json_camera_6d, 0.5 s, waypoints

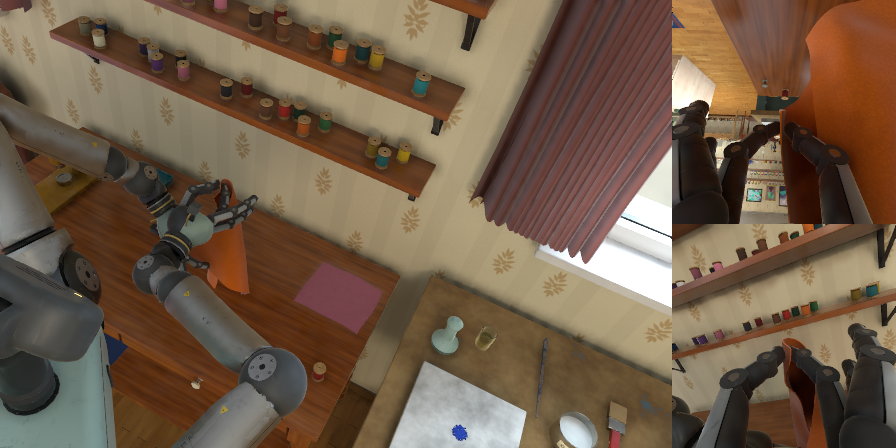R -250 -75 1138, 39 -72 57, 87 49 3, 0, tips 0 -6 145, 23 78 145, 0 6 149, -23 78 145. L -301 83 1248, 54 78 32, 48 -59 64, 0, tips 0 9 146, 23 -87 140, 0 -9 148, -23 -87 141. Camera 2016, 15 -68 -72
{"right": {"position": [-0.250, -0.075, 1.138], "rotation": [0.296, -0.489, -0.820, 0.874, 0.486, 0.025], "gripper": 0.000, "thumb": [0.000, -0.006, 0.145], "index": [0.023, 0.078, 0.145], "middle": [0.000, 0.006, 0.149], "ring": [-0.023, 0.078, 0.145]}, "left": {"position": [-0.301, 0.083, 1.248], "rotation": [-0.690, 0.194, 0.697, 0.482, -0.595, 0.643], "gripper": 0.000, "thumb": [0.000, 0.009, 0.146], "index": [0.023, -0.087, 0.140], "middle": [0.000, -0.009, 0.148], "ring": [-0.023, -0.087, 0.141]}}

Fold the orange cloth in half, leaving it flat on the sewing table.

{"right": {"position": [-0.249, -0.074, 1.135], "rotation": [0.460, -0.480, -0.747, 0.822, 0.549, 0.153], "gripper": 0.000, "thumb": [0.000, 0.006, 0.140], "index": [0.023, 0.078, 0.145], "middle": [0.000, -0.016, 0.138], "ring": [-0.023, 0.078, 0.145]}, "left": {"position": [-0.307, 0.079, 1.249], "rotation": [-0.693, 0.198, 0.694, 0.474, -0.600, 0.644], "gripper": 0.000, "thumb": [0.000, -0.006, 0.140], "index": [0.023, -0.078, 0.145], "middle": [0.000, 0.013, 0.137], "ring": [-0.023, -0.080, 0.145]}}
